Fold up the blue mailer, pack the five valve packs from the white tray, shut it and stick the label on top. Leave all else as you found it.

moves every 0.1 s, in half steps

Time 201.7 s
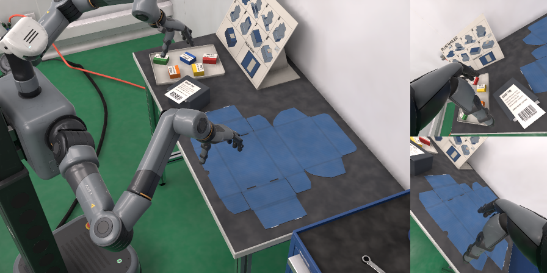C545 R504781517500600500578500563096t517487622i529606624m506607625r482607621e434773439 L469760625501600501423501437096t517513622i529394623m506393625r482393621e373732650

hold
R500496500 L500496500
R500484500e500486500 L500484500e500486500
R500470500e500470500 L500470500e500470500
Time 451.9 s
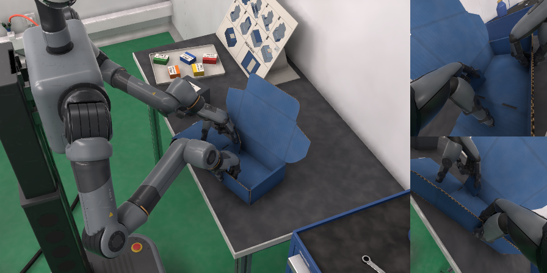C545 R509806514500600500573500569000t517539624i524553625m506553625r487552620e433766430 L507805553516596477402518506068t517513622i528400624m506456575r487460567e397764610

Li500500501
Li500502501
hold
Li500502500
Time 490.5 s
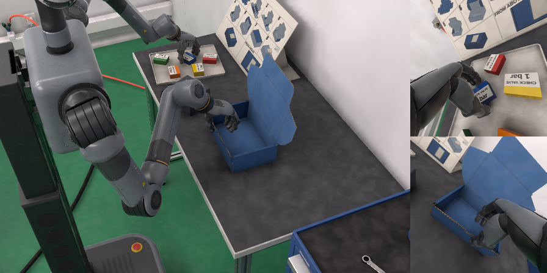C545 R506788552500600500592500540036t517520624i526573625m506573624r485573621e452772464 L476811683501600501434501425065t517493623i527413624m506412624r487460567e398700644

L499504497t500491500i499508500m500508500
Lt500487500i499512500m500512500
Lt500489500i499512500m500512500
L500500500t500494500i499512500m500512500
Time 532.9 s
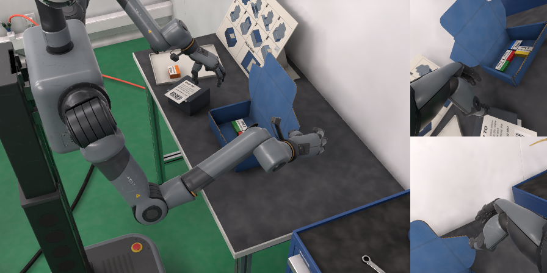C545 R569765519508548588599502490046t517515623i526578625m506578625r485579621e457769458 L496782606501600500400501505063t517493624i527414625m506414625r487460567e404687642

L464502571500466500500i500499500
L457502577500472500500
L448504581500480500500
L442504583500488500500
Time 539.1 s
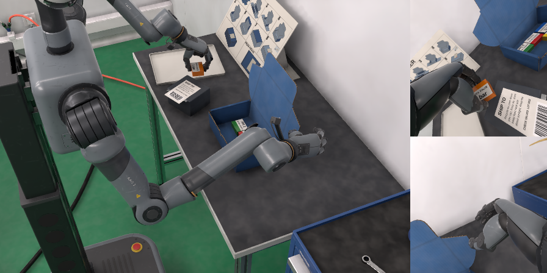C545 R570765520508548587599502490046t517515623i526578625m506578625r485579621e457770458 L489783624500600500401500488037t516482624i526429625m506429625r487458557e390685642

L546496422501524498500
L535496430500530500500
L528498440500536500500
L525498446498536499500
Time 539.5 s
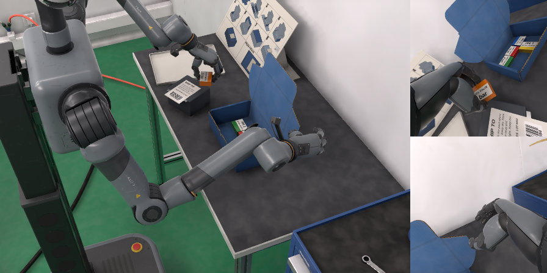C545 R569765519508548588599502490046t517515623i526578625m506578625r485579621e457769458 L497782609501600501401501511037t516482624i526429625m506429625r487458557e401686642

L523500446498536499500
L522500448500536500500
L521502450500536500500
L520502452500536500500
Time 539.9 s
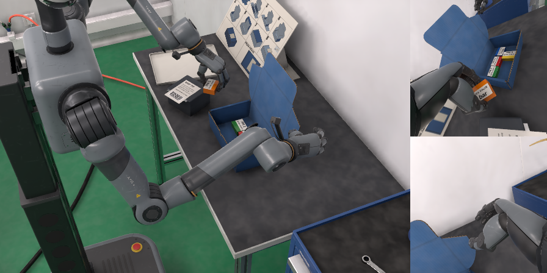C545 R570765520508548587599502490046t517515623i526578625m506578625r485579621e457769458 L502783598501600500407501538037t516482624i526429625m506429625r487458557e411684640

L519502454500536500500e565462473
L521500455498536499500e574452461
L522500453500536500500
L522502453500536500500
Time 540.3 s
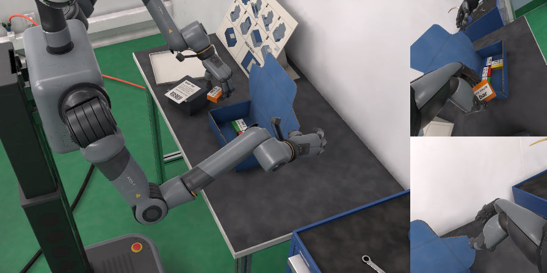C545 R570765520508548587599502490046t517515623i526578625m506578625r485579621e457769458 L506783588501600500422501562037t516482624i526429625m506429625r487458557e427675632

L524504454500536500500t503480496m500509497r500499499
L522506457500536500500
L521504459500536500500e559488445
L519508458500536500500e549504456
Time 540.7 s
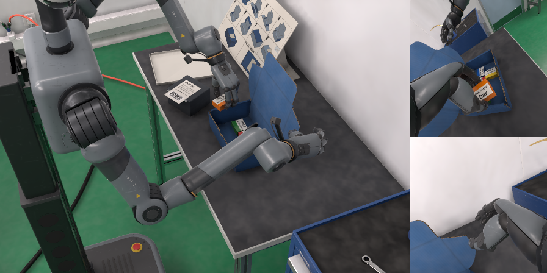C545 R570765519508548588599502490046t517515623i526578625m506578625r485579621e457769458 L511784578501600500441501581036t517482624i526429625m506429625r486457556e442670620

L517514457500536500500e548516459
L519528454500532500500e546534467
L524546449500528500500e544558475
L520568461500522500500e534582490
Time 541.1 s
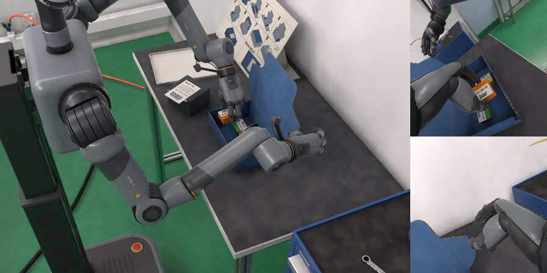C545 R569765519508548588599502490046t517515623i526578625m506578625r485579621e457769458 L516792568500600500462500592036t517482624i526429625m506429625r486457556e452677612

L512586477498514499500e522600505
L504584493e509588509
L497568501e504566505
L496542503500500500500e501542503
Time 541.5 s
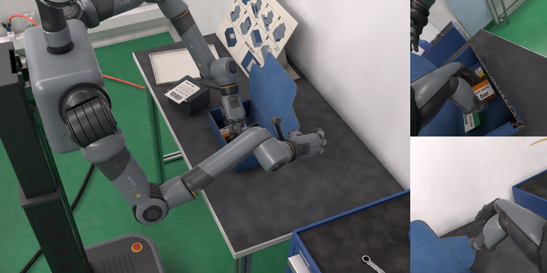C545 R570765520508548587599502490046t517515623i526578625m506578625r485579621e457769458 L517808566500600499466501594036t518482624i526429625m506430624r486457556e455695612

L497524501e501522503
Lt501481496
hold
hold
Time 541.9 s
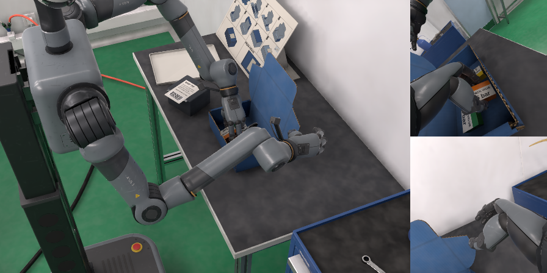C545 R569765519508548588599502490046t517515623i526578625m506578625r485579621e457769458 L516809566501600499466501594036t517483623i526430625m506430624r486457556e455697612

hold
L496506500
L495500502
L496498500
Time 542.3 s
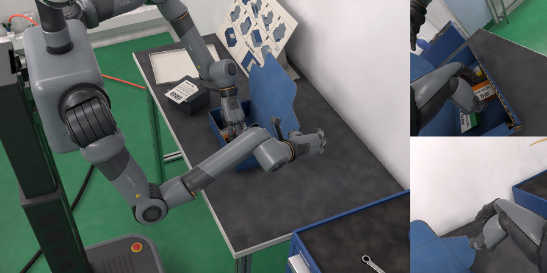C545 R570765519508548588599502490046t517515623i526578625m506578625r485579621e457769458 L516810566500600499466501594036t517482623i526430625m506429624r486457556e455697612

L498492499
hold
hold
hold
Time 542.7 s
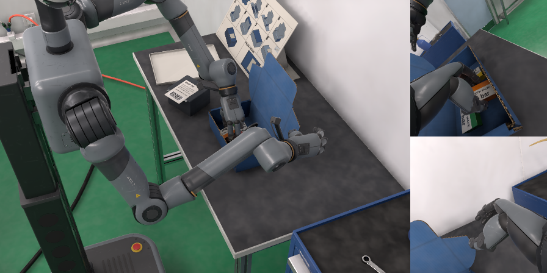C545 R569765519508548588599502490046t517515623i526578625m506578625r485579621e457769458 L515809566500600499466501594036t517482623i526430625m506429624r486457556e455696613

hold
hold
L500504500
L500508500t500480496
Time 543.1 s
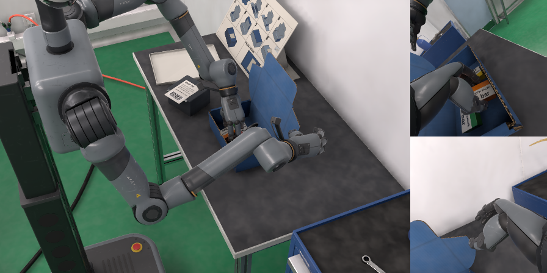C545 R570765519508548588599502490046t517515623i526578625m506578625r485579621e457769458 L516809566500600499466501594036t517482623i526430625m506429624r486457556e455696613

L498510499
L498508499
L498506499
hold
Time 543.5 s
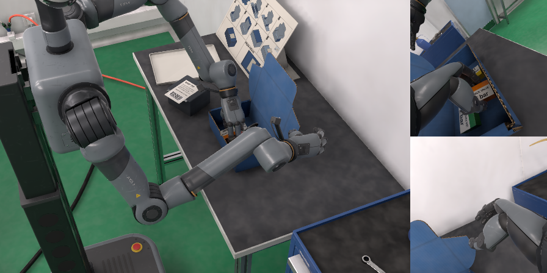C545 R569765519508548588599502490046t517515623i526578625m506578625r485579621e457769458 L516810566500600499466501594036t515482623i526430625m506429625r486457556e455697612

hold
L497506501
L497508501t503481497
hold
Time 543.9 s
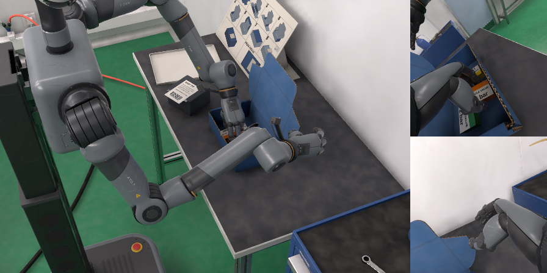C545 R569765519508548588599502490046t517515623i526578625m506578625r485579621e457769458 L516811566500600499466501594036t516482623i526430625m506429625r486457556e455698612

hold
hold
Lt501490499i500504499m500505499
L496502500t499500500i500501500m500501500
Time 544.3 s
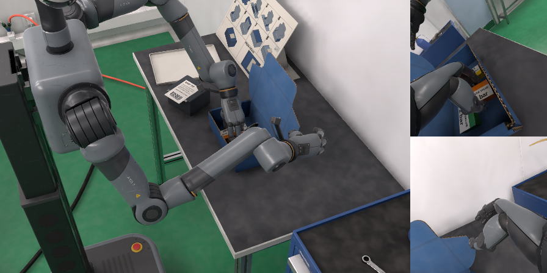C545 R569765519508548588599502490046t517515623i526578625m506578625r485579621e457769458 L516811566500600499466501594037t516483624i526430625m506429625r486457556e455698612

Lt500501500i500499500m500499500
Lt500501500i500498500m500498500
L500500500t500501500i500498500m500497500
Lt500502500i500497500m500497500
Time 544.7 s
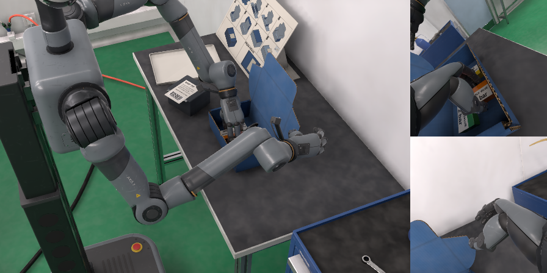C545 R570765520508548588599502490046t517515623i526578625m506578625r485579621e457769458 L515811566500600499466501594042t515485624i526427625m506427625r486457556e455698613

Lt501504500i501494500m500493499r500501504
Lt501503500m500492499r500503506
Lt501500500m500493499r500503507
L501498498t501498500r500501505
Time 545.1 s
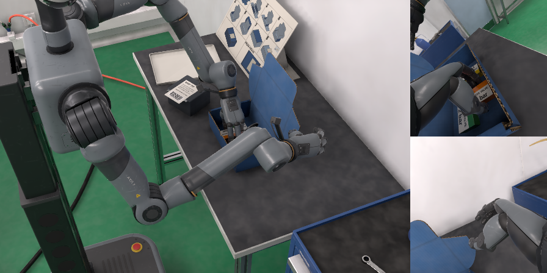C545 R570765519508548588599502490046t517515623i526578625m506578625r485579621e457769458 L515811566500600499466501594051t516488624i526422625m506419624r487460563e455698613

Lm500498500r500500504
Lr500500503
L500500500t500499500m500500501
hold
L500488500m500501500
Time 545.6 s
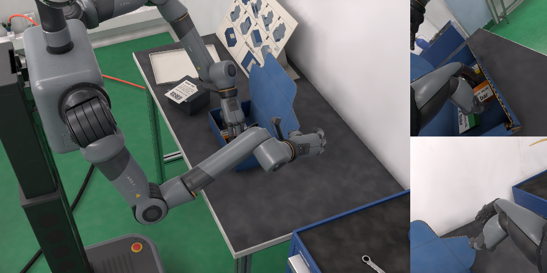C545 R570765519508548588599502490046t517515623i526578625m506578625r485579621e457769458 L516811566500600499466501594050t517486624i526422625m506418625r487460566e455698612

L501468498m500502500
L502442501m500502500
L504418502m500502500
L504406506498496499500
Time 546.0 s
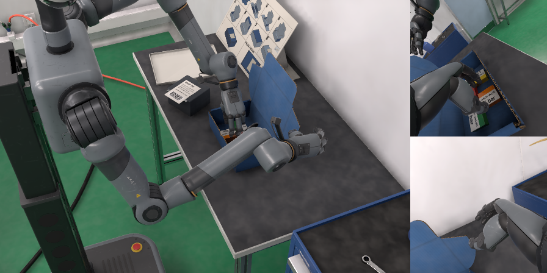C545 R570765519508548588599502490046t517515623i526578625m506578625r485579621e457769458 L516799566500600499466501594049t517486624i526422625m506420625r487460566e454688613

L501408512496490498500e465438525
L492422529493482496500
L482436554489474495500
L474448574488468494500
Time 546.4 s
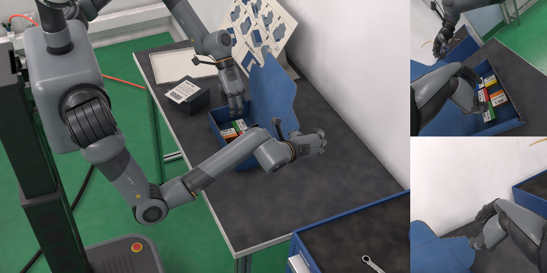C545 R570765519508548588599502490046t517515623i526578625m506578625r485579621e457769458 L515782572504600495454507589048t517486624i526422625m506421625r487460566e443677622

L466458588488468494500
L468466589490470493500
L472470582490468493500
L480474571486468497500
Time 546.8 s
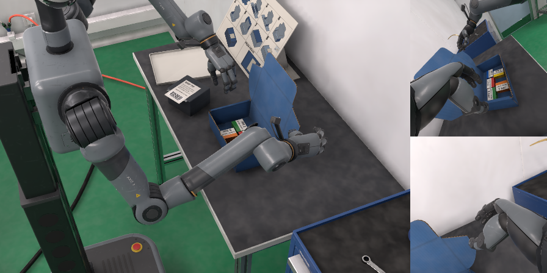C545 R569765520508548588599502490046t517515623i526578625m506578625r485579621e457769458 L508773591512599488435517574048t517486624i526422625m506421625r487460566e422676635

L488478554481470502500
L495480545478472504500e455516518
L500482540477472506500e461518514
L501484538478472509500e468518511
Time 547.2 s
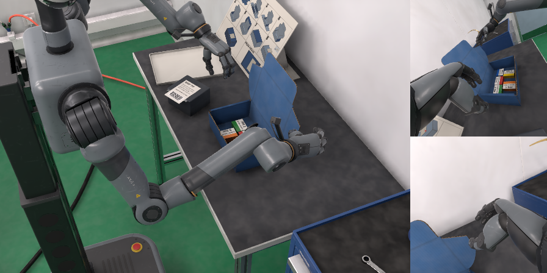C545 R570765519508548588599502490046t517515623i526578625m506578625r485579621e457769458 L507769601514596476420525554048t517486624i526422625m506421625r487460566e411679639

L503484538478474509500e472518511
L507486535477474506500
L511490530477472506500
L515492523477472506500
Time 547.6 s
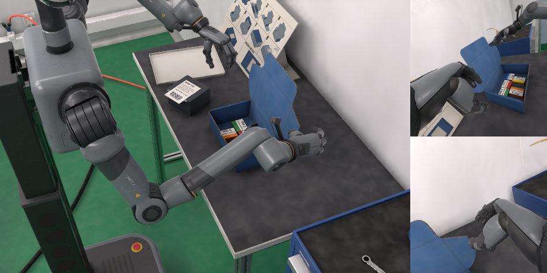C545 R569765520508548588599502490046t517515623i526578625m506578625r485579621e457769458 L508766608514591462409528532048t517486624i526422625m506421625r487460566e406682641

L518494518478472507500
L520496514479470505500
L521496511480468503500
L521496508483468503500
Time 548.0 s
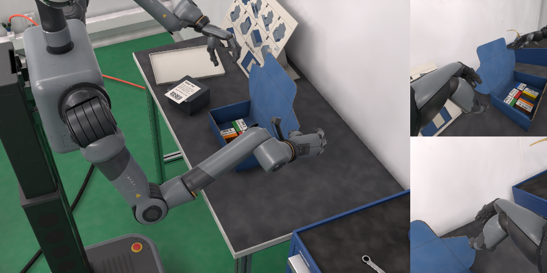C545 R570765519508548588599502490046t517515623i526578625m506578625r485579621e457769458 L513764611521585451404527506048t517486624i526422625m506421625r487460566e404686642

L524496510484468501500
L526498511484470501500
R501500503496498498500 L525500508486472502500
R504500506492498498500 L526500506486474502500
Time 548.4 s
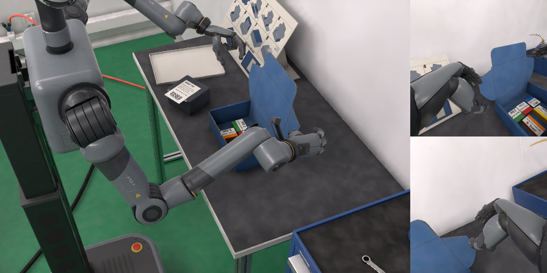C545 R570765520508549587600502490046t517515623i526578625m506578625r485579621e457769458 L519764613531579447405524481048t517486624i526422625m506421625r487460566e400696643

R505498507488496496500 L530500511485472503500
R504496509487496495500t500499500i500501500m500501500 L535496515483468503500
R504494511485496495500 L539496515484466501500
R504494511485494495500 L541498516484466501500
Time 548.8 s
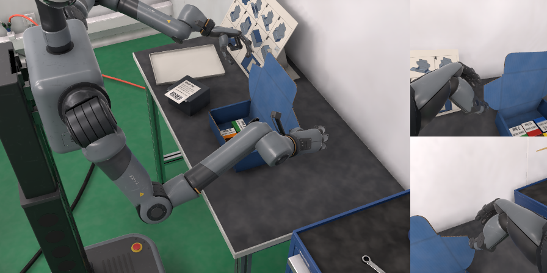C545 R570765522507557582600498493047t516515623i526578625m506579625r485579621e460768458 L526764616541573446411518458048t517486624i526422625m506421625r487460566e397715642

R505494512485494495500 L543498513482468500500
R505496512485494495500 L544498511484468501500
R503498508487496495500 L536498509487474500500
R502498505491498495500 L527498505491482500500
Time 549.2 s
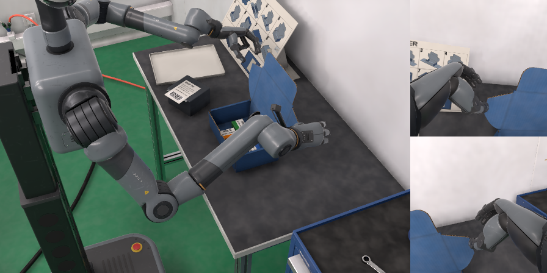C545 R571764524506565576600494498048t516515623i526579625m506579625r485579621e464766458 L535763619552567447423510437048t517486624i526422625m506421625r487460566e401729638

L513498502496490500500
L504498500
hold
hold
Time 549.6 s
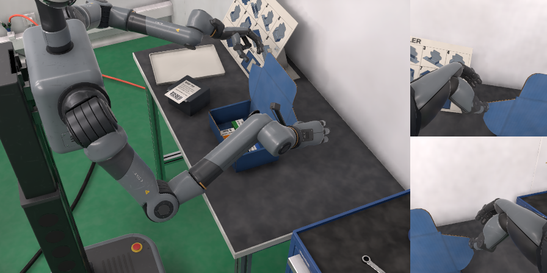C545 R571764524507566575600492498048t516515623i526579625m506579625r485579621e464766458 L536763619554566448426509434048t517486624i526422625m506421625r487460566e402732637

R495504504 L499504493
R490510511t500501500i500499500m500499500r500499500 L499510484t500498500i500501500m500502500
R484516519498502499500t501505500i500497500m500498500 L500516478501498498500t500496500i500502500
R481518524499502497500t500502500i500498500r500498500 L500520473t500498500m500502500
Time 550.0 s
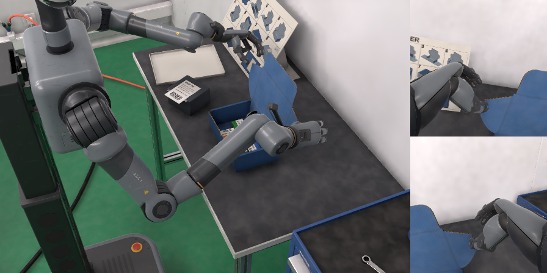C545 R570766526507567574600492497046t517516623i526578625m506578625r485578621e462767459 L537765616555566449426510433046t517484624i526422625m506422625r487460566e402735635

R480520526501502498500t500504500i500497500 L502524470501498498500t500497500i500502500m500502500
R481520524501502498500t500499500i500499500r500498500 L502524470501498498500t500493499i500504499m500504499r500499498
R484516519t500500501m500499500 L501520476501498498500t500499500i500501500m500501500r500499500
R489512512501502498500t500499500 L499514484t500501500r500500501
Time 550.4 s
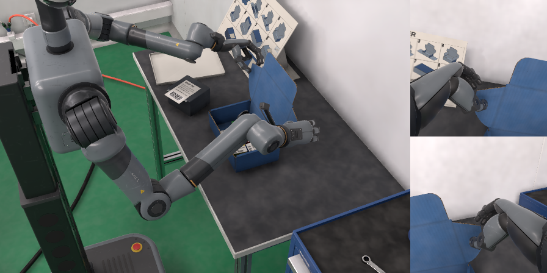C545 R566770531509566574599491496042t517517624i526576625m506577625r485576621e458769462 L537770610556566450427511432037t517479623i526426624m506425624r487459565e403742631

R492508507 L498508490
R496502503
hold
Rt500503500i500497500m500497500r500498500 Lt500497500i500503500m500503500
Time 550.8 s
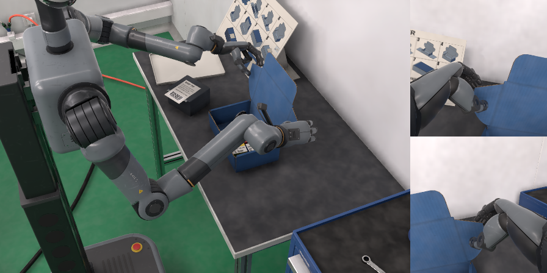C545 R565771532510566574599490495042t517517623i526576625m506576625r485576621e457770462 L537771609557566450427511432041t517482624i526424625m506424624r487460567e402744630

Rt500505500i499495500m500495500r500495500 Lt500495500i500505500m500505500
Ri499494500m500495500 Li500505500m500505500
Rt500504500i499494500m500495500r500495500 Lt500496500i500505500m500505500
Rt500504500i499494500m500495500r500496500 Lt500496500i500505500m500505500
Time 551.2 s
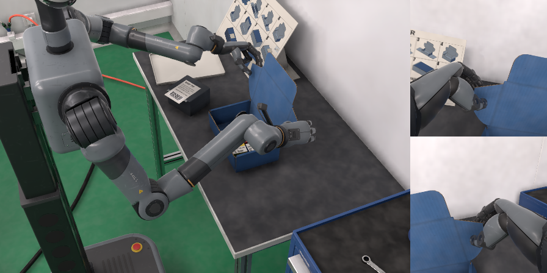C545 R565771532510566574599490495030t517522624i525568625m506570625r485570621e457770462 L537771609557566450427511432030t517477624i526431625m506431625r487460567e402744630

Rt500504500i499494500m500495500r500496500 Lt500496500i500505500m500505500
Rt500504500i499494500m500495500r500496500 Lt500496500i500505500m500505500
Rt500504500i499494500m500494500r500496500 Lt500496500i500505500m500505500
Rt500504500i499494500m500494500r500496500 Lt500496500i500505500m500505500
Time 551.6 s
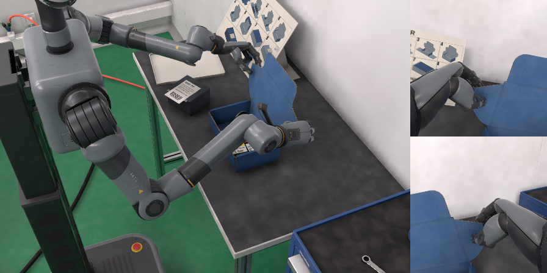C545 R565771532510566574599490495019t517527624i525561625m506563625r486565621e457770462 L537771609557566450427511432019t517472624i525437625m506437625r487460567e402744630

Rt500504500i499494500m500494500r500496500 Lt500496500i499505500m500505500
Rt500505500i499493500m500494500r500496500 Lt500495500i499505500m500505500
Rt500505500i499493500m500494500r500496500 Lt500495500i499506500m500505500
Rt500505500m500494500r500496500 Lt500495500i499506500m500505500
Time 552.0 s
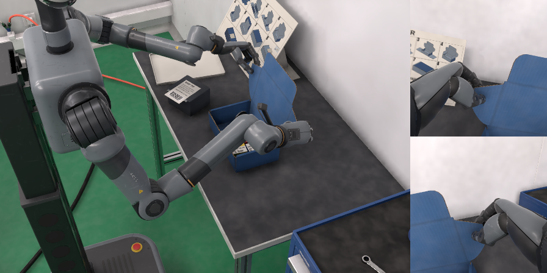C545 R565771532510566574599490495006t517532624i524554626m506556625r486560621e457770462 L537771609557566450427511432008t517467624i524443625m506443625r487460567e402744630

Rt500505500i500498499m500494500r500496500 Lt500497500i499506500m500505500
Rt500503499i500495498m500499499r501493500 Lt500499500m500503500
Rt501509497i499492497m500499498r501489500 Lt500495499i500503499m500501499r500500499
Rt502514495i499489496m500498497 Lt501490497i500504498m500502498r500500497
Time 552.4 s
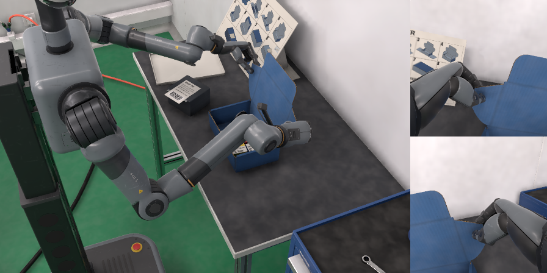C545 R565771532510566574599490496002t517534623i524552625m506553624r487551621e457770462 L537771609557566450427511432003t517466624i524447625m506446624r487460566e402743630

Rt502515494 Lt501489496
Rt502515495i499490496m500497499 Lt501487496i500505498m500505498r500500497
Rm500498500r500497499 Lt501487496i499506498m500506498r500500497
Li499507498r500500497
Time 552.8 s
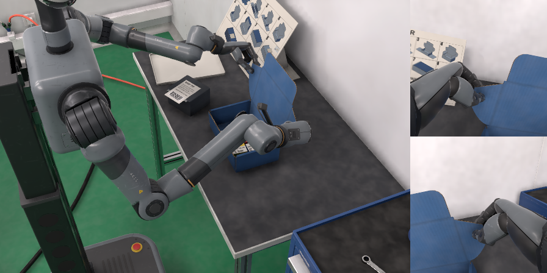C545 R565771532509566574599491496000t517534623i524551625m506551623r487549621e457770462 L537771609556566450427511432001t516464623i524447625m506447624r487460562e402743630

Ri499491497 Lt502486496r500500497
Lt502484495i499507497m500506497r500500497
Rt501511497i499493498m500500499r500498499
Rm500501500 Lt502483494i499507497r500499498
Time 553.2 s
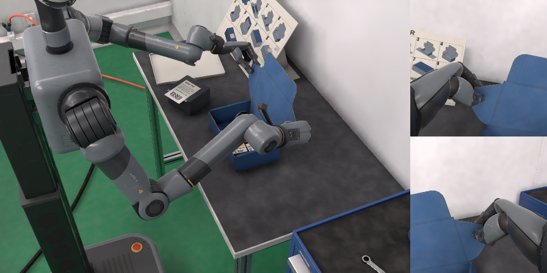C545 R565771532509566574599491496002t517534623i524552625m506551623r487548621e457770462 L537771609556566450427511432000t516464624i524448624m506448624r487460559e402743630

hold
Rt502514495i499490496m500499500r500499500
R500502500500502500500t502516495 L500500500500498500500r500499498
R496500500497506505500t502517494i499490496m500498499e501500494 L496498498499492506500
R490498497494512512500r500498499e505498489 L491496495498486513500
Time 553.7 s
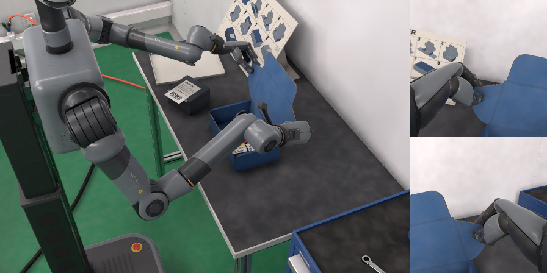C545 R564771532509567574600493494000t517534623i524550625m506551623r487548621e457770462 L536771609556567451429509431000t516464623i524448624m506448624r487458557e403744630

R485496499492520516500t502516495i499492497e503500504 L487496491495480518500
R480496499492524521500t501513496i499494498m500499500e502500510 L484494487491476522500e513494502
R477494502494526521500t501511497i500496499m500499500e506498505 L483494485489474521500e516496499
R477494506495528522500t502512496i500495498r500495498e510496503 L485492481488472519500t503484495m500509496r500499500
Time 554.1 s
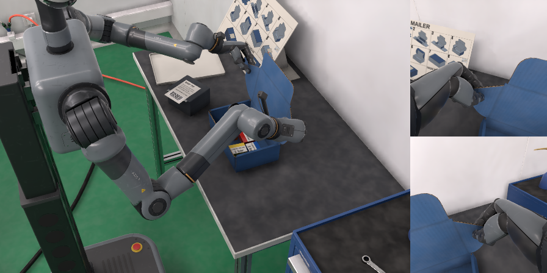C545 R561770531511573568597506478000t516534623i524549625m506552624r487551622e458769462 L533770607554572457441495419000t516463623i524449624m506446625r487458556e405743630

R476494508500530522500t502514496m500498499r500494497e510496507 L486492475486472518500
R476494512501530521500t503515495i500495498m500497498e507498517 L489492472486472515500
R477494515503530517500e506498519 L491494469485470512500
R476496517505532516500r500496498e509496513 L493496470487468509500
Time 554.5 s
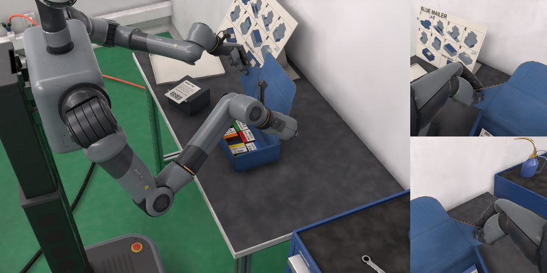C545 R556769532515574565588520456000t517534623i524548624m506550623r487549621e460769464 L530769603555574461462481410000t516463623i524449624m506447624r486457556e409746627

R475498519508532515500t502516495m500499500e509496509 L493498470486468506500
R478498518509532513500e509496509 L494498468485468503500
R477498520511532510500e507496508 L496500469486468502500
R477500522512532508500e507498508 L496500469487466498500
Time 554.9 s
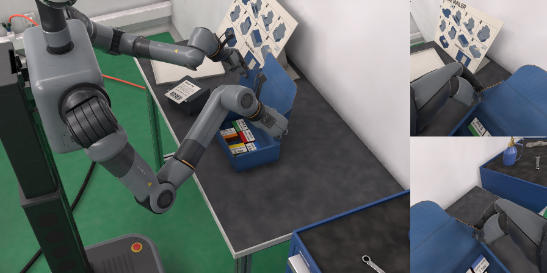C545 R552769535525572564572531438000t517534624i524549624m506551623r487549621e461768466 L529769598561573468486471405000t516463624i524449624m506448624r486457556e414751621

R477502524512534504500e509496505 L498502468488466494500
R478504525513532502500e504498509 L501502467488468492500
R483504525513526502500e505496507 L504504471490474493500
R488504523513518502500e510496503 L506504474492482494500
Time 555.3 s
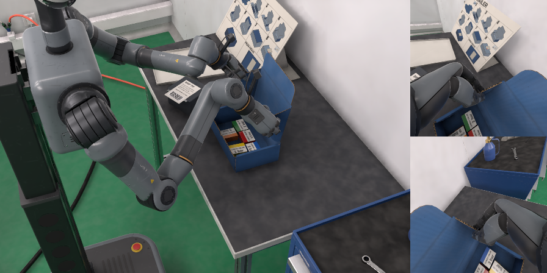C545 R548769538540568561554535424002t517533624i524550625m506552624r487551621e463767467 L528769593570568481508466406001t516464624i524448624m506445625r486457556e418755614

L509504482493492496500
Rt502517494m500496498r500496498
L507504490495502497500
hold
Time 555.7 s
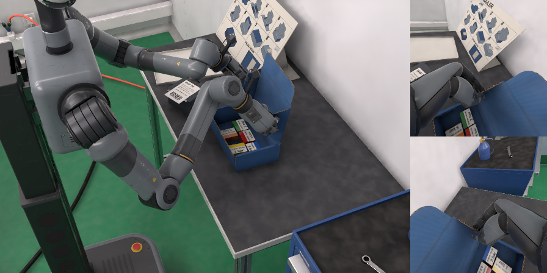C545 R548769539543567560551537422002t517533623i524551625m506553624r487551621e464767467 L528769592572568484513465407002t516464624i524447625m506444625r486457556e420756612

R499504511 Lt503484494m500510495
R499504511506498501500 L505504491
R493506510505500498500 L502506487496502494500
R489506508505500496500 L497506485497500492500
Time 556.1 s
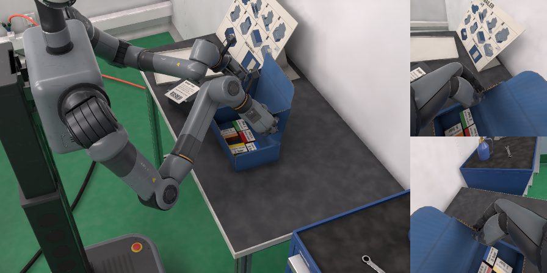C545 R548769539545567560550536422002t517533623i524551625m506553624r487551621e463767467 L528769592573567485513465407002t517464623i524447625m506444624r486457556e420756612

R487508507505500496500 L494508486499500493500
R487508507507500495500 L494508486499500493500
R487510507507500495500 L494508486499500493500e486514488
R486510506505500496500 L494508486499500493500e485516486
